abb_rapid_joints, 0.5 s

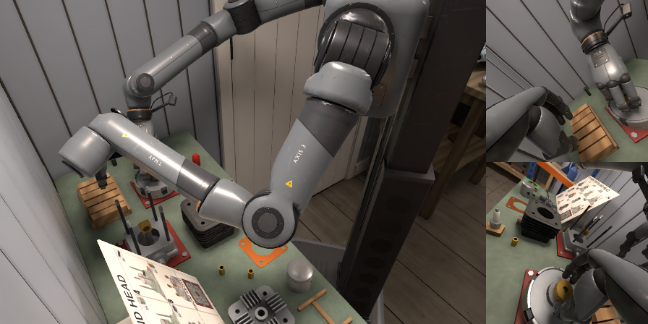R joints 72 11 -80 56 111 -54 -65, 542 140 78, 0 0 -100, -33 95 0, 44, tips 17 16 123, 26 76 125, 6 76 124, -13 40 66. L joints 13 36 -4 101 60 -67 -28, 600 279 159, 13 -11 -99, -75 65 -17, 30, tips 17 -24 123, 26 -70 125, 6 -70 124, -13 -40 67. Torso joints 745. Base. Camera 103 783 743, 20 -72 -66, -97 -25 -2
T_ROB_R: MoveAbsJ [71.6,10.8,-79.7,55.7,111.1,-54.2,-65.2], vmax, fine, tool0;
T_ROB_R: g_MoveTo 43.5;
T_ROB_R: Set_thumb [16.9,16.4,123.2];
T_ROB_R: Set_index [26.2,76.3,124.7];
T_ROB_R: Set_middle [5.6,76.4,124.3];
T_ROB_R: Set_ring [-13.1,40.1,66.3];
T_ROB_L: MoveAbsJ [12.6,36.3,-3.7,101.3,60.1,-66.7,-27.8], vmax, fine, tool0;
T_ROB_L: g_MoveTo 29.8;
T_ROB_L: Set_thumb [16.5,-23.8,123.2];
T_ROB_L: Set_index [25.6,-70.2,124.7];
T_ROB_L: Set_middle [5.6,-70.0,124.4];
T_ROB_L: Set_ring [-13.1,-39.8,66.6];
Set_torso [744.7];
Set_base [0.0,0.0,0.0];

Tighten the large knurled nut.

T_ROB_R: MoveAbsJ [71.6,10.9,-79.7,55.8,111.1,-54.1,-65.1], vmax, fine, tool0;
T_ROB_R: g_MoveTo 28.3;
T_ROB_R: Set_thumb [16.9,22.9,123.2];
T_ROB_R: Set_index [25.7,69.4,124.3];
T_ROB_R: Set_middle [5.6,66.6,124.3];
T_ROB_R: Set_ring [-13.3,40.2,65.8];
T_ROB_L: g_MoveTo 29.9;
T_ROB_L: Set_thumb [16.6,-23.7,123.2];
T_ROB_L: Set_index [25.4,-70.3,124.7];
T_ROB_L: Set_ring [-13.6,-39.7,66.7];
